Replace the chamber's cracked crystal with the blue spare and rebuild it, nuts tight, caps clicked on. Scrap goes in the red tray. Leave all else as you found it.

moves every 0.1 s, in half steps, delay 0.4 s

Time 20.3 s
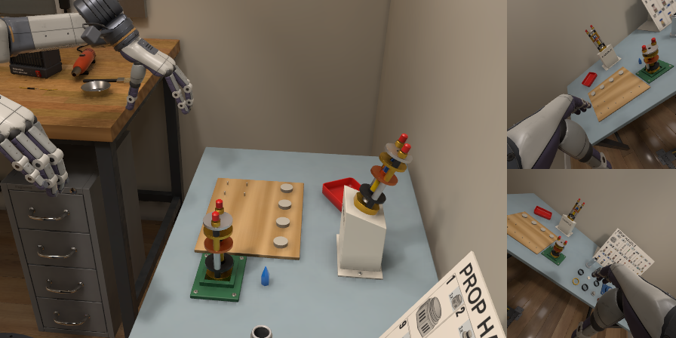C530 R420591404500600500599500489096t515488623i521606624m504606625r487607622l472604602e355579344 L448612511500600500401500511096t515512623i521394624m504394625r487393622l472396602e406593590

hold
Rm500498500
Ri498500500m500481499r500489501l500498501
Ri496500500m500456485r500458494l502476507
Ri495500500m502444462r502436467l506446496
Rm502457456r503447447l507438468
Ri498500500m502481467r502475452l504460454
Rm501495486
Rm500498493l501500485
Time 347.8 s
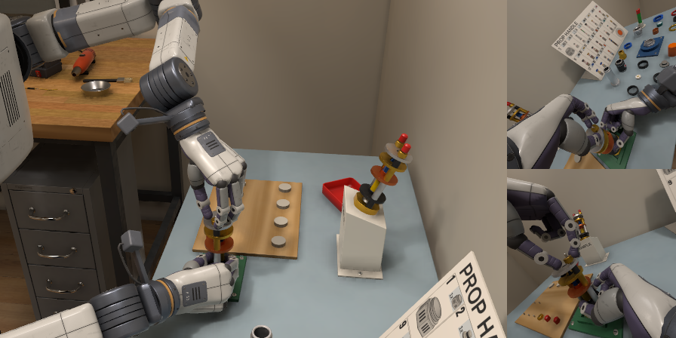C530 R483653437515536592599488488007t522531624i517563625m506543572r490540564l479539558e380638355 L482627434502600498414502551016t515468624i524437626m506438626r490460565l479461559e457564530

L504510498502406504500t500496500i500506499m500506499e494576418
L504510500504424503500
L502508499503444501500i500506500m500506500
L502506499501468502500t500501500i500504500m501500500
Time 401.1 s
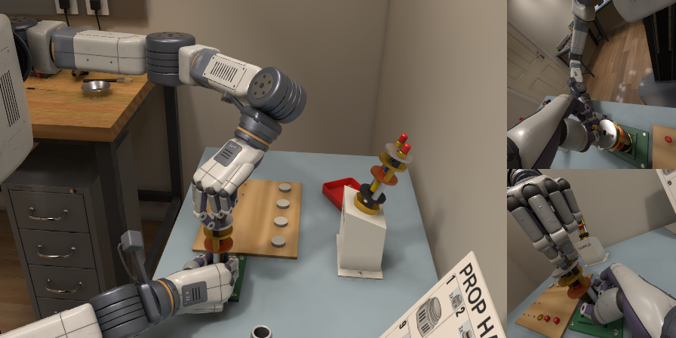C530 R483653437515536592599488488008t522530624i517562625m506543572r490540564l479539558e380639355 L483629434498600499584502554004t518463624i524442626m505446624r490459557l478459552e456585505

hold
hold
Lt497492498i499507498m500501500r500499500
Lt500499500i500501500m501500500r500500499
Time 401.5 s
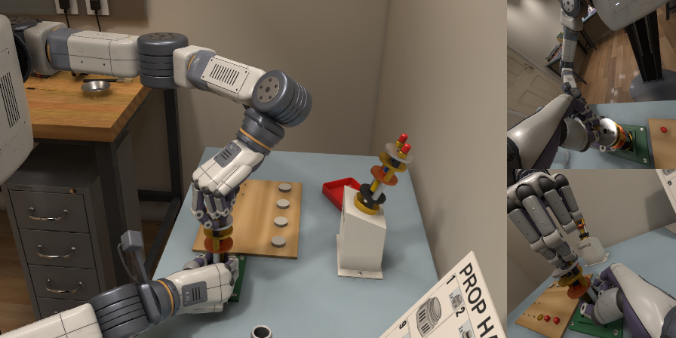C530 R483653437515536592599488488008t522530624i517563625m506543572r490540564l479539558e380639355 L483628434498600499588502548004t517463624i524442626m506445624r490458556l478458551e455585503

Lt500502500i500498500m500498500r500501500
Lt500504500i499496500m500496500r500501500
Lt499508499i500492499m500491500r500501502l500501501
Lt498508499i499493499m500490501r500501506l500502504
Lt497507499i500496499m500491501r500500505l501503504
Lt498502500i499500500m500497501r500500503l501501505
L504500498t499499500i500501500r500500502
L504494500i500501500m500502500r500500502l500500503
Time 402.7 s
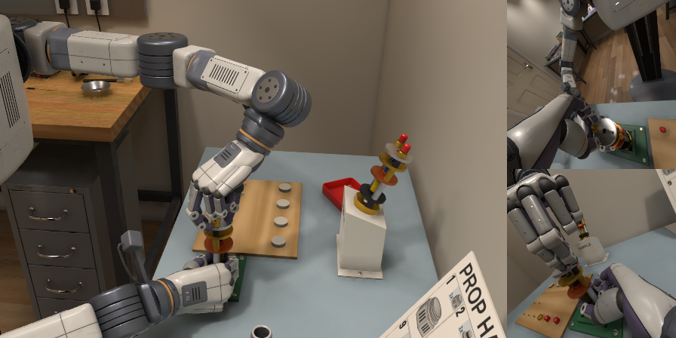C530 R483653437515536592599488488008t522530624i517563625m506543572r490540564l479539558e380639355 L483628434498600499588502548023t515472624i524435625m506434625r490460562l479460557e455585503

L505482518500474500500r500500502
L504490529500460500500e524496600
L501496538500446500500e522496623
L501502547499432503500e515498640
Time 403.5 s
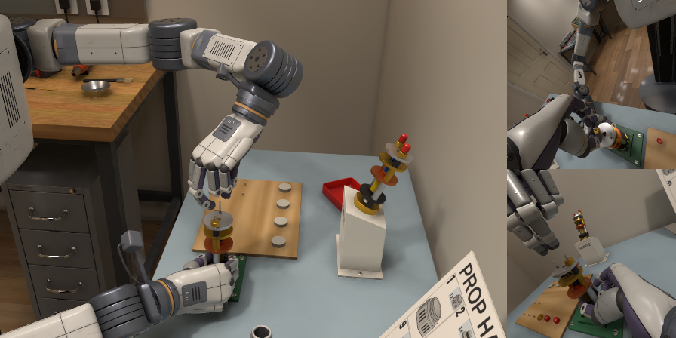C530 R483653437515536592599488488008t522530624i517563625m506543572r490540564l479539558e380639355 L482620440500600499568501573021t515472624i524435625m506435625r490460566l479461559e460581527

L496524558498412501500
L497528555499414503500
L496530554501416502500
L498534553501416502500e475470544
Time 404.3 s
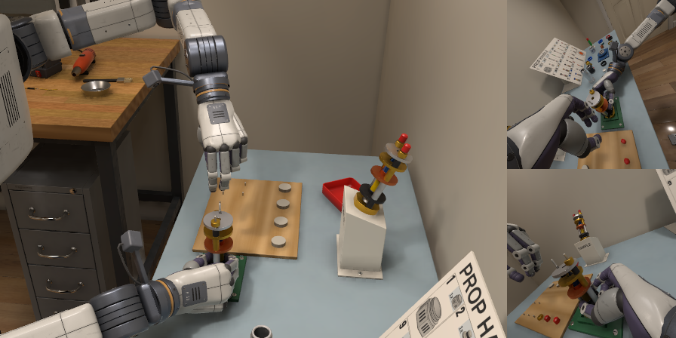C530 R483653437515536592599488488008t522530624i517563625m506543572r490540564l479539558e380639355 L480628464501600499458502591021t515472624i524435625m506435625r490460566l479461559e451569567

L501566551500420500500e512532485
L502570539501436502500e515536481
L502568526501456502500e514538479
L503560514503474501500e512532487
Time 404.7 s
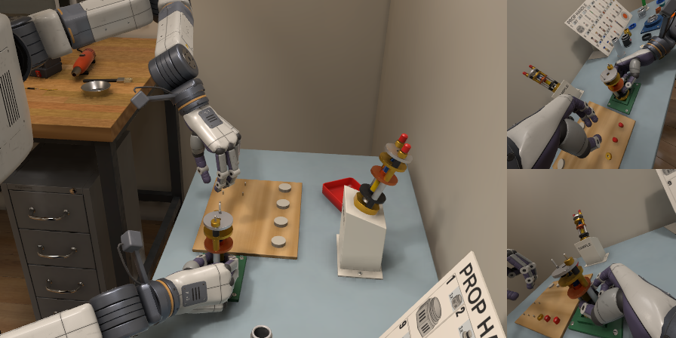C530 R483653437515536592599488488008t522530624i517563625m506543572r490540564l479539558e380639355 L479637476502600499414502551021t515472624i524435625m506435625r490460566l479461559e450573571

L504548507
L505530502500496500500
L504520500
L504510500
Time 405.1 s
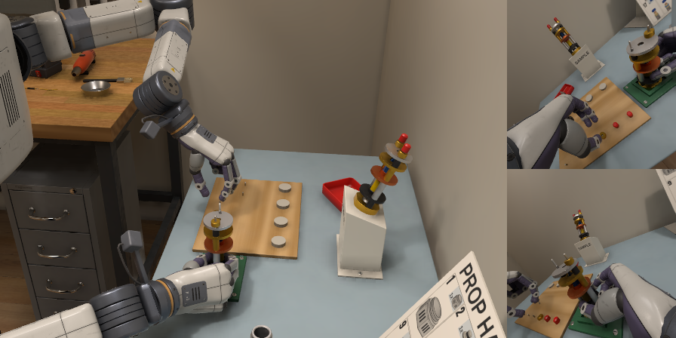C530 R483653437515536592599488488008t522530624i517563625m506543572r490540564l479539558e380639355 L478649483502600499401502514021t515472624i524435625m506435625r490460566l479461559e452580568

L504506498
hold
hold
hold
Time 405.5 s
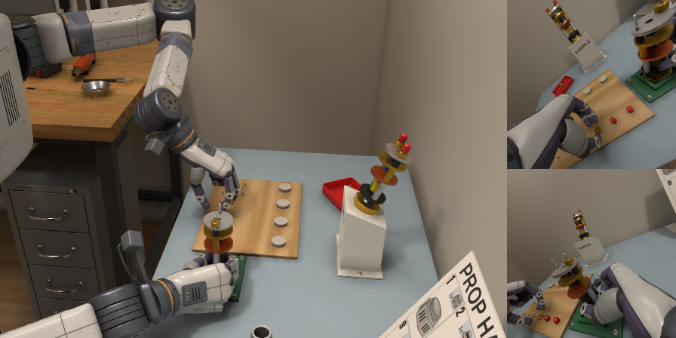C530 R483653437515536592599488488008t522530624i517563625m506543572r490540564l479539558e380639355 L478655484502600499401502511021t515472624i524435625m506435625r490460566l479461559e453583567

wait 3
L504504500
L504508503
L504514503
L504518503
L504518500
L504514500
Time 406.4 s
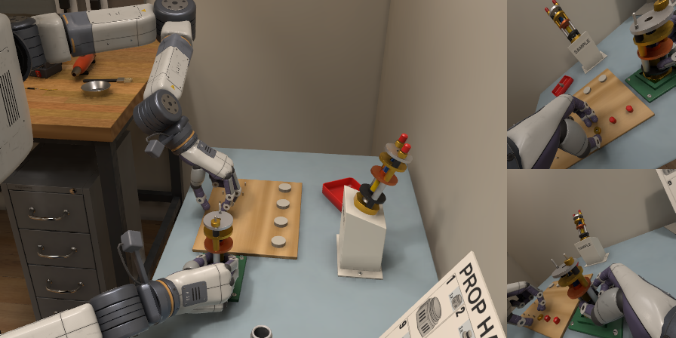C530 R483653437515536592599488488008t522530624i517563625m506543572r490540564l479539558e380639355 L478655484502600499401502511021t515472624i524435625m506435625r490460566l479461559e453583567

L504510498
hold
hold
Lt500497500i500505500m500505500
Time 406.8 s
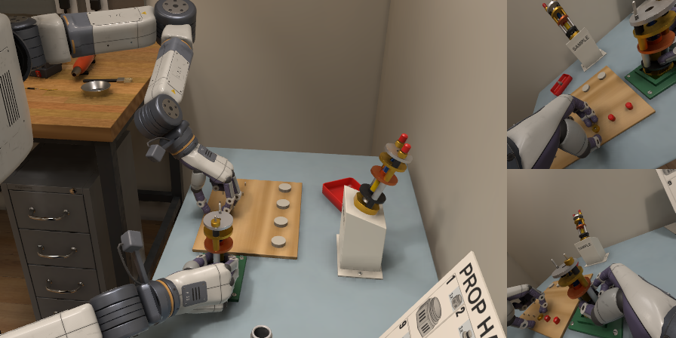C530 R483653437515536592599488488008t522530624i517563625m506543572r490540564l479539558e380639355 L478658484502600499401502511021t515472624i524435625m506435625r490460566l479461559e453585567

hold
Li500505500
Lt500497500i500505500m500505500
Lt500497500i500505500m500505500
Lt500497500i500502500
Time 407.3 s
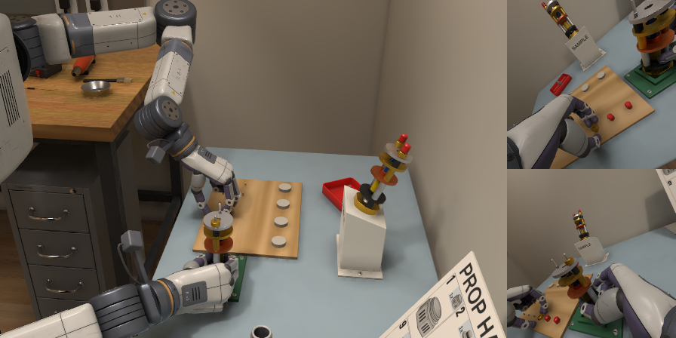C530 R483653437515536592599488488008t522530624i517563625m506543572r490540564l479539558e380639355 L478658484502600499401502511016t515470624i524438625m506439625r490460566l479461559e453585567

Lt500496501i500499500m500499500
hold
Lt500495500
Lt500493500
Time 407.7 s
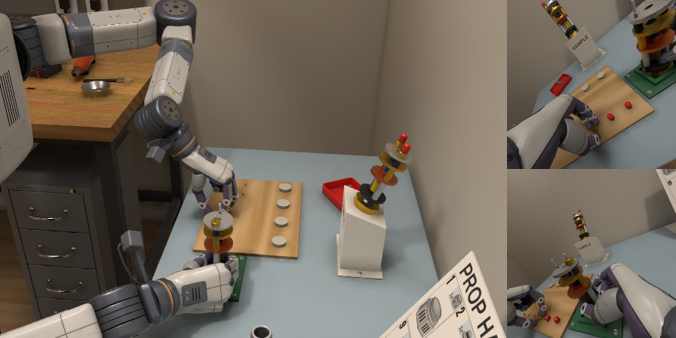C530 R483653437515536592599488488008t522530624i517563625m506543572r490540564l479539558e380639355 L478658484502600499401502511009t515467624i524442626m506443626r490460566l479461559e453585567

Lt500495499
Lt500494498i499505499m500504499
Lt501491496i499508497m500506497r500500497l500500498
Lt501487495i498509497m500508496
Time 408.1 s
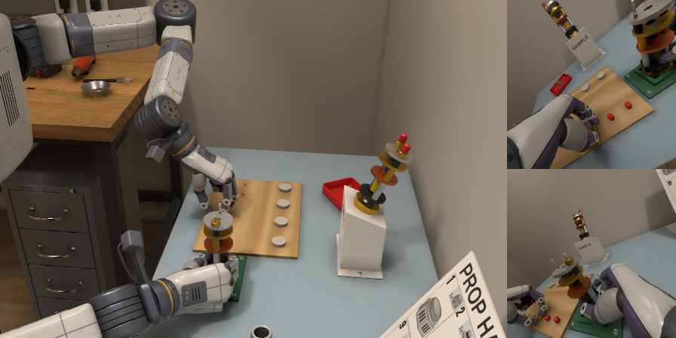C530 R483653437515536592599488488008t522530624i517563625m506543572r490540564l479539558e380639355 L478658484502600499401502511009t515464625i524440626m506441626r490460566l479461559e453585567

Lr500500497l501500497
Lm500506498r500500497
Lr500500497l501499498
Ll500500498
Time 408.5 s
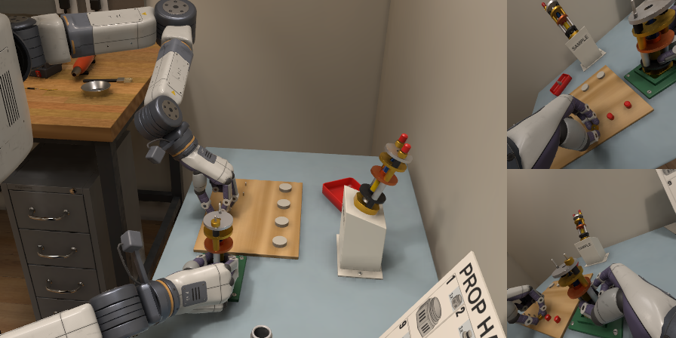C530 R483653437515536592599488488008t522530624i517563625m506543572r490540564l479539558e380639355 L478658484502600499401502511005t515462624i524442625m506442625r490460564l479461558e453585567

Lr500500497l500500498
hold
L504502500r500499497l500499498
L504496500
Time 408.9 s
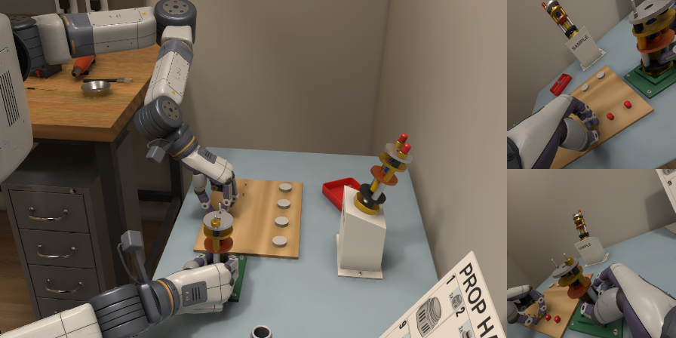C530 R483653437515536592599488488008t522530624i517563625m506543572r490540564l479539558e380639355 L478658484502600499401502511005t515462624i524442625m506442625r490460561l479460555e453585567

L504484498
L504470498r500499498l500499498
L504460495e498468501
L504450494
L505440484r499498499
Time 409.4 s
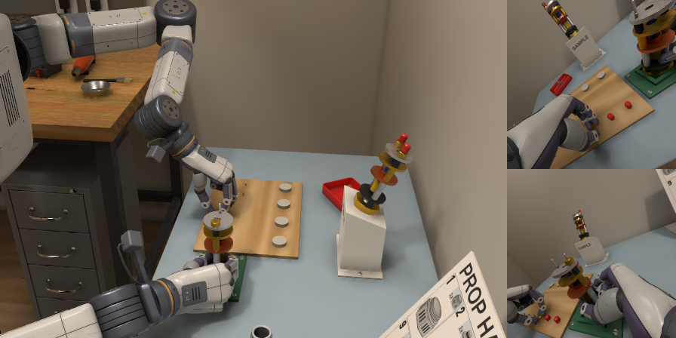C530 R483653437515536592599488488008t522530624i517563625m506543572r490540564l479539558e380639355 L478657484502600499401502511005t515462624i524442625m506442625r490459558l479459553e452585568

L508430471503500501500
L510424453
L511422434e515452441
L513428419e517456431
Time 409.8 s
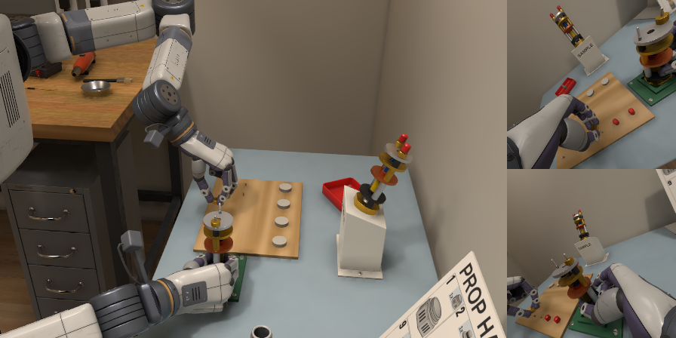C530 R483653437515536592599488488008t522530624i517563625m506543572r490540564l479539558e380639355 L478647483502600499401502511005t515462624i524442625m506442625r490458556l478459551e452578567

L515432410e516458416
L514446408e514470412
L514456408e510476414
L513470415e507486420
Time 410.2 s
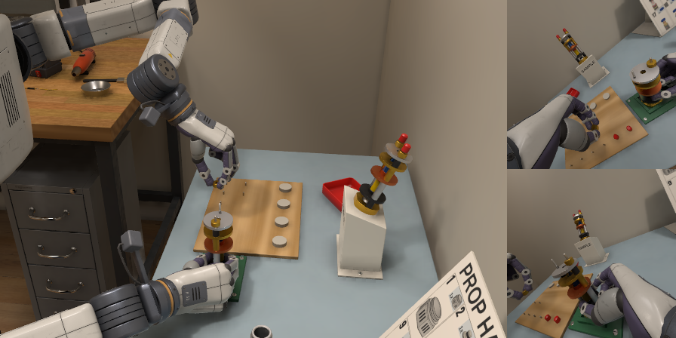C530 R483653437515536592599488488008t522530624i517563625m506543572r490540564l479539558e380639355 L479633474502600500401502511005t515462624i524442625m506442625r490457556l478458551e454572561

L513482424e503490431
L512492440
L509504455
L508512471
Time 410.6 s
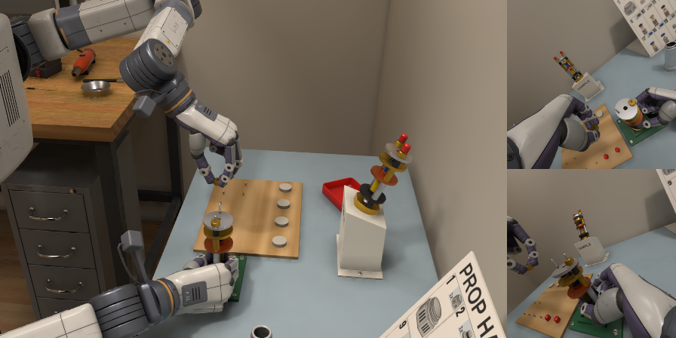C530 R483653437515536592599488488008t522530624i517563625m506543572r490540564l479539558e380639355 L481622454502600500401502511005t515462624i524442625m506442625r490457556l478458551e457565540

L506514486
L506510495
L504508498
hold
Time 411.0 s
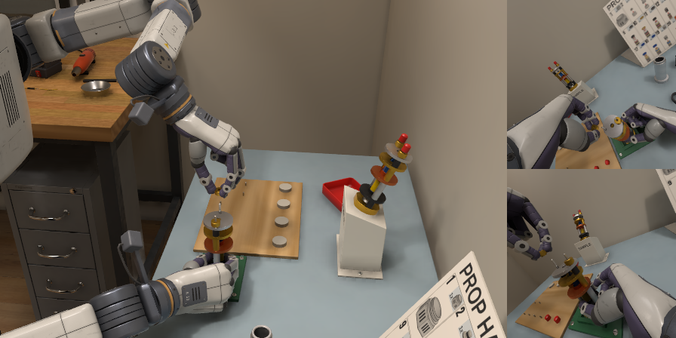C530 R483653437515536592599488488008t522530624i517563625m506543572r490540564l479539558e380639355 L482621444502600500401502511005t515462624i524442625m506442625r490457556l478458551e457564531

hold
hold
hold
L505504497498500501500
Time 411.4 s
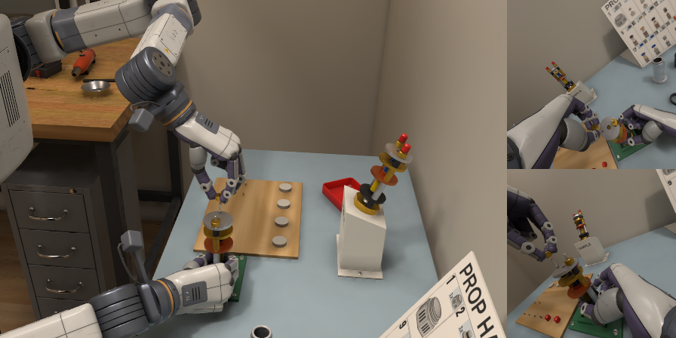C530 R483653437515536592599488488008t522530624i517563625m506543572r490540564l479539558e380639355 L483622443502600500401502511005t515462624i524442625m506442625r490457556l478458551e457565529

L504506498
L504510500
L504512500
L504514500
L504514498
L504514498
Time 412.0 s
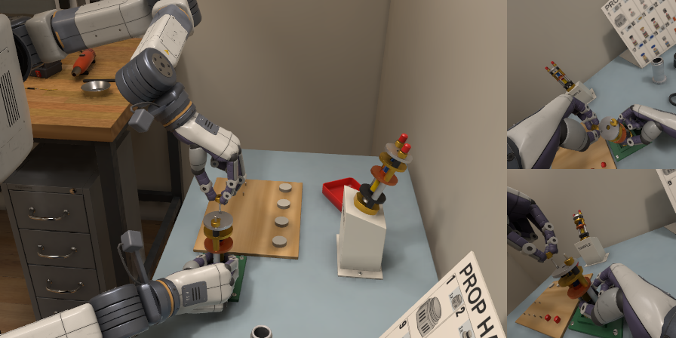C530 R483653437515536592599488488008t522530624i517563625m506543572r490540564l479539558e380639355 L483623443502600499401502511005t515462624i524442625m506442625r490457556l478458551e458566530

L504514498
L504514498
L504514498
L504514500
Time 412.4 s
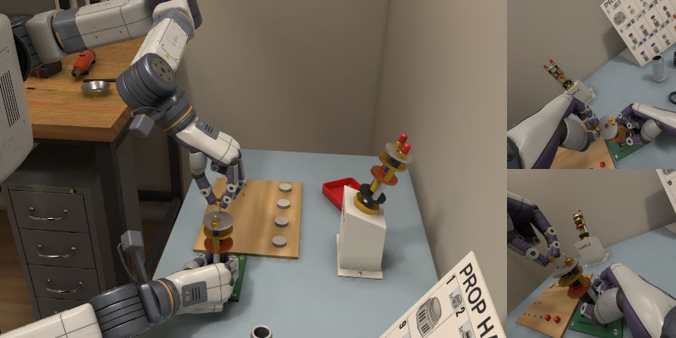C530 R483653437515536592599488488008t522530624i517563625m506543572r490540564l479539558e380639355 L483625443502600499401502511005t515462624i524442625m506442625r490457556l478458551e458567530

L504514500
hold
hold
L504502498
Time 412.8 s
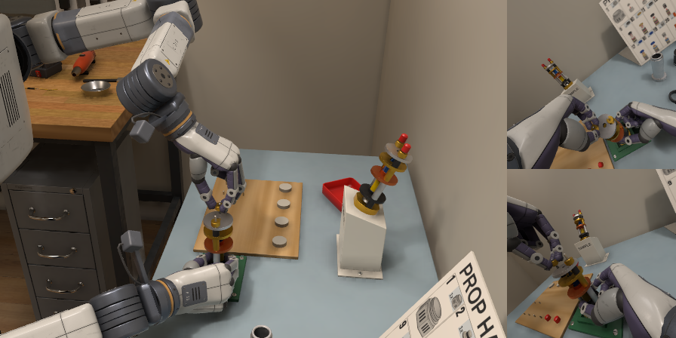C530 R483653437515536592599488488008t522530624i517563625m506543572r490540564l479539558e380639355 L483627443502600499401502511005t515462624i524442625m506442625r490457556l478458551e458568529

Lt501488496i499507498m499507497
hold
hold
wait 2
L504504500500514500500
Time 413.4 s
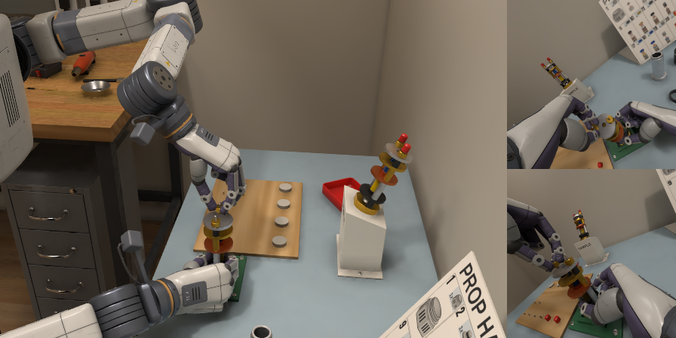C530 R483653437515536592599488488008t522530624i517563625m506543572r490540564l479539558e380639355 L483628443502600499401502511005t515462624i524442626m505443625r490457556l478458551e458569529

L504504500500530500500
L505504502500548500500
L504504500501564502500
L504504500501582502500e499516564
L504506500500594500500
L505506502500594500500e496514549
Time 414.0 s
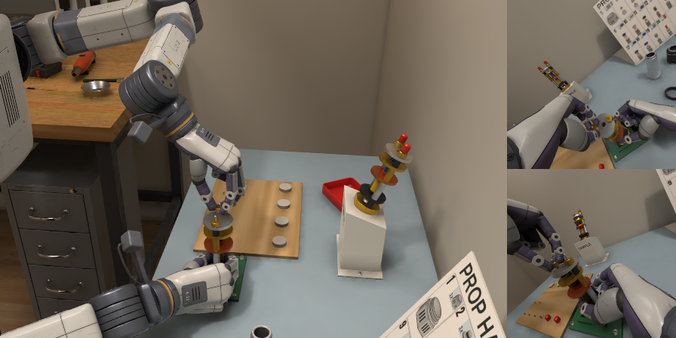C530 R483653437515536592599488488008t522530624i517563625m506543572r490540564l479539558e380639355 L483628443502600499403502524005t515462624i524442626m505443625r490457556l478458551e459570534

L506504499498588501500
L506504499500584500500
L506506499500584500500
L506504499500586500500e507542483
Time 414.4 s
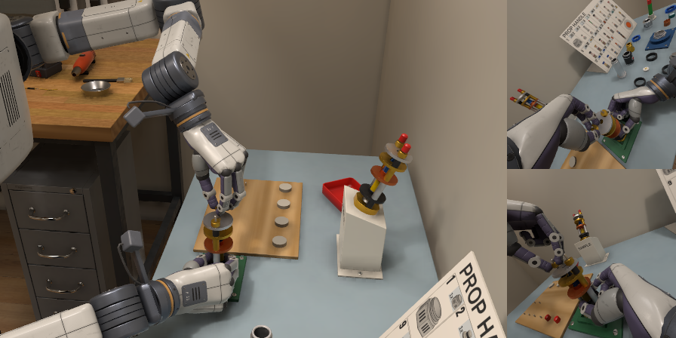C530 R483653437515536592599488488008t522530624i517563625m506543572r490540564l479539558e380639355 L483628444501600499426502567004t515462624i524442626m505443625r490457556l478458551e458572543

L505504497501590502500
L505504497501598502500
L504506498500602500500
L504506498500602500500e505516403
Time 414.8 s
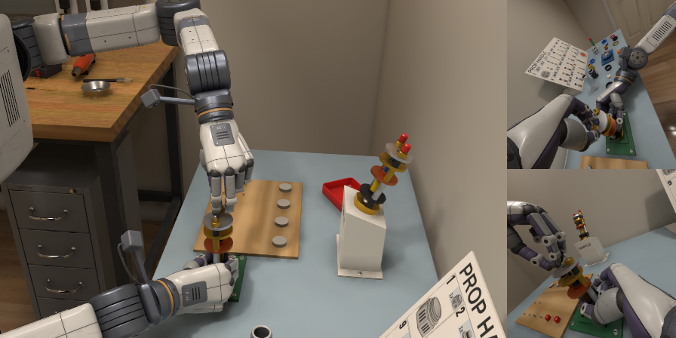C530 R483653437515536592599488488008t522530624i517563625m506543572r490540564l479539558e380639355 L483628444501600498482502598004t515462624i524442626m505443625r490457556l478458551e459581547

L504504498500592500500
L503504496502582499500
L501506497502564499500t500488496m501505498
L502504499503546501500e491488437
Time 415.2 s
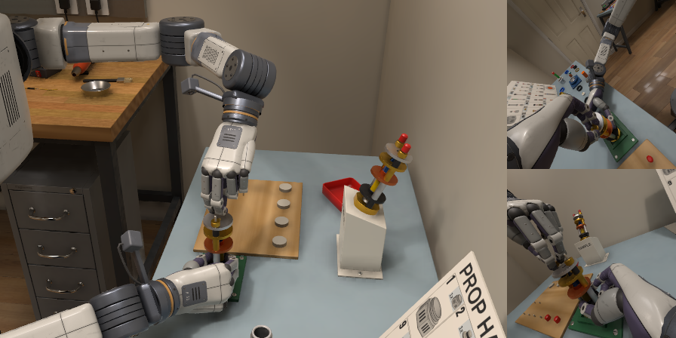C530 R483653437515536592599488488008t522530624i517563625m506543572r490540564l479539558e380639355 L484628444499600498546502589004t516462624i524442626m505443625r490457556l478458551e460588533

L502504499503526501500
hold
hold
hold
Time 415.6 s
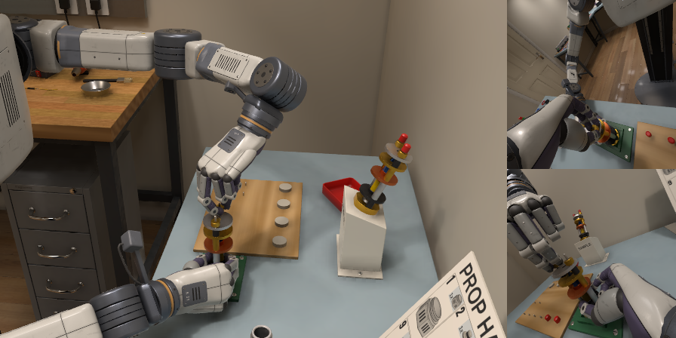C530 R483653437515536592599488488008t522530624i517562625m506543572r490540564l479539558e380639355 L484628443498600498584503554005t515463625i524443625m506444625r490457556l478458551e459587516

L504502498500500500500
hold
hold
hold
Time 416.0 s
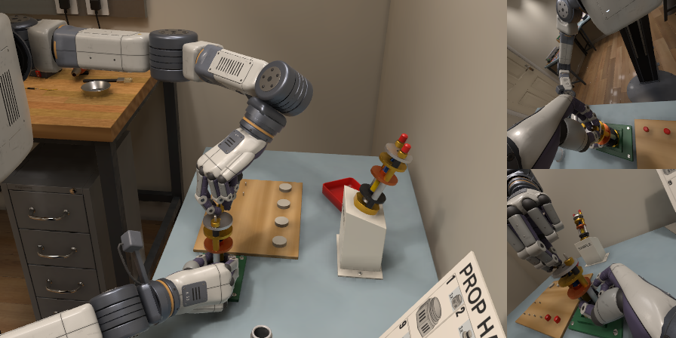C530 R483653437515536592599488489008t522530624i517562625m506543572r490540564l479539558e380639355 L484628443498600498588503548005t515464625i524444625m506444625r490457556l478458551e458586514

L504502498500500500500
hold
hold
hold
L502504499504498498500t501490497i499503499m499503498
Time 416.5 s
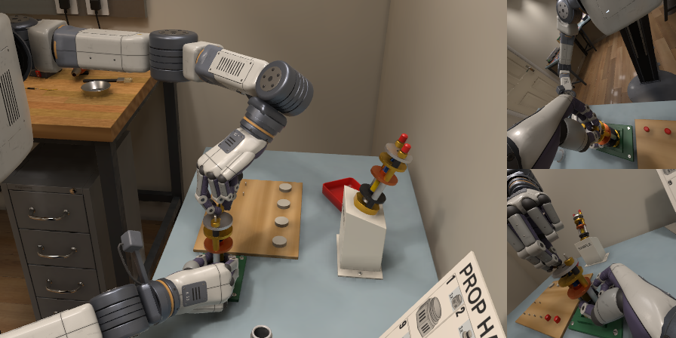C530 R483653437515536592599488489008t522530624i517563625m506543572r490540564l479539558e380639355 L484628443497600497588504548005t515464625i524443625m506444625r490457556l478458551e458587514

L503504501507494496500t500496499i500501499m500501499e501490506
L504504500505480497500t500501500i500499500m500499500
L507502501504462498500t500503500i500497500m501497500
L506502504502438499500t500505500i500495500m500495500e510500578
L506500504502420499500
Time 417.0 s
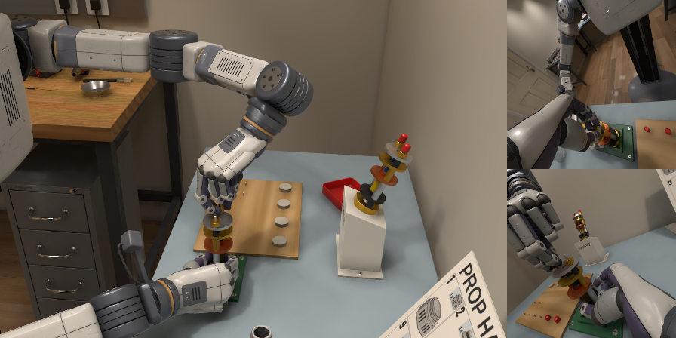C530 R483653437515536592599488489008t522530624i517563625m506543572r490540564l479539558e380638355 L484628443497600497588504548005t515464625i524443625m506444625r490457556l478458551e458587515

L504500503500402500500i500497500e504484610
L503500501498396501500
L502502499498396501500i499500500r500501502l500501501e490448586
L502504499498404501500r500502504l500500503
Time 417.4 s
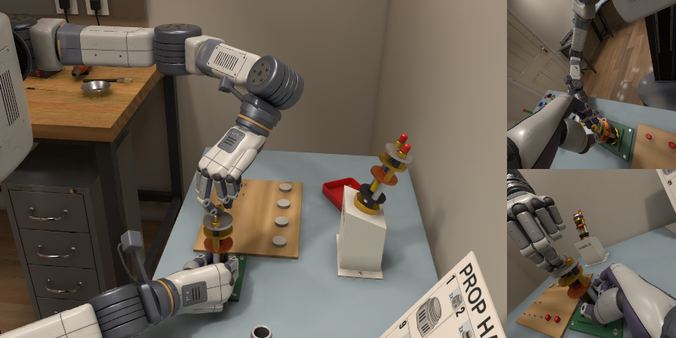C530 R483653437515536592599488488008t522530624i517563625m506543572r490540564l479539558e380639355 L484628444499600499563501578015t515469625i524439625m506439625r490457556l478458551e460586528

L504502498500410500500t500499499r500501503l500501503
L504500498498418501500r500502506l501502506
L504502498498422501500r500500504l500501503
L502504499498420501500r500500504l500500503e491448482
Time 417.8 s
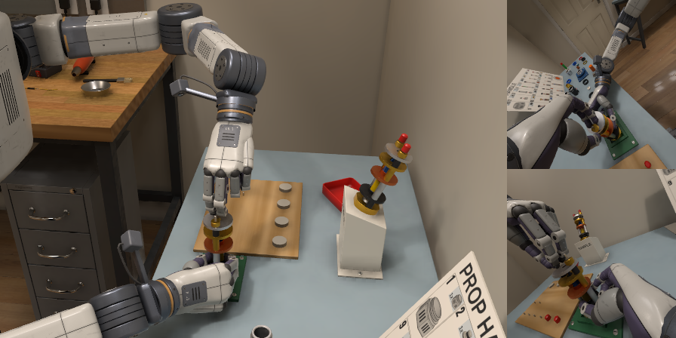C530 R483653437515536592599488488008t522530624i517563625m506543572r490540564l479539558e380639355 L484628444500600499499501600017t515470625i523438625m506438625r490458557l478459552e459577545

L503504496500416500500r500500502l501500502e503492476
L503504496500412500500r500500502l501500502e511522465
L505502497500402500500
L504502495500392500500r500500502l500500501
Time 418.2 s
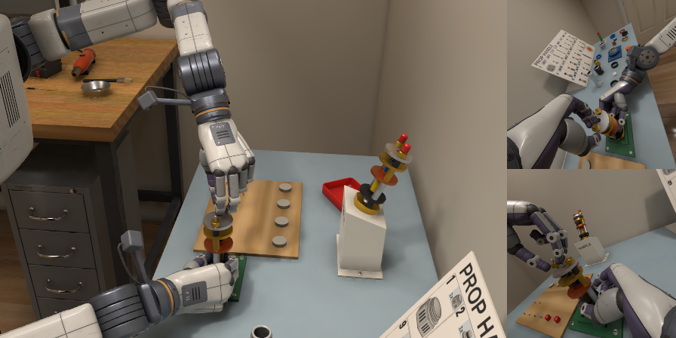C530 R483653437515536592599488488008t522530624i517563625m506543572r490540564l479539558e380639355 L483628444501600498453502588015t515469624i523438625m506438625r490459563l478461557e456566546

L504500495500388500500r500501501e496480399
L504502495501388502500r500501501
L505504497501394502500
L504508498501406502500t500497500i500504500m500504500e495534411
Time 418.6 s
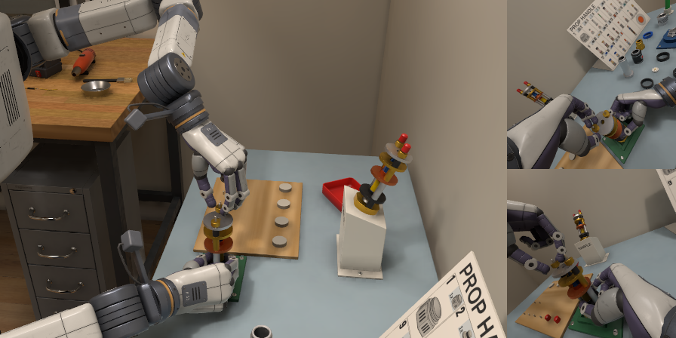C530 R483653437515536592599488488008t522530624i517563625m506543572r490540564l479539558e380638355 L483628444502600499406502535015t515468624i523438625m506438625r490459565l479460559e458565535

L504508498503424501500e500556433
L504508498501446502500i500504500m500504500e501552453
L504506500501470502500t500497500i500504500m500505500
L504506500t500502500i500504500
